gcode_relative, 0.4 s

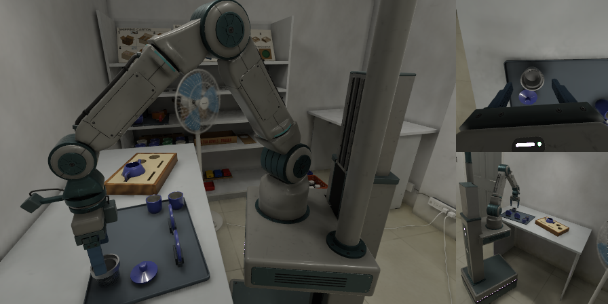R 476 267 865, 0 0 -100, 49 -87 0, 82. Base. Camera 164 627 1244, 9 -93 -36, -100 -9 -1

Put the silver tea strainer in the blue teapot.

G91 G1 X0.2 Y0.2 Z-4.8
